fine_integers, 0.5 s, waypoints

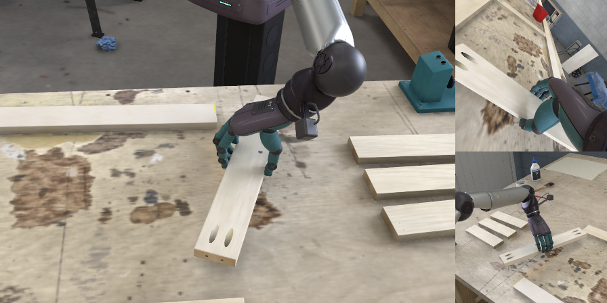R 532 421 943, -1 0 -100, 39 -92 0, 57, tips 16 11 124, 20 83 125, 4 83 125, -13 83 121, -27 79 109. Camera 1087 746 1545, -62 -41 -67, -60 80 6
53242,42074,94315,30777,6188,-94,5740,1570,1074,12436,2040,8310,12544,363,8319,12503,-1291,8313,12133,-2740,7870,10895

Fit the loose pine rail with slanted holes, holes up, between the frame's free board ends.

58918,39259,93877,29180,11417,-554,4255,1578,4576,11635,2001,6208,12262,397,7159,12303,-1251,7935,12134,-2734,7854,10896
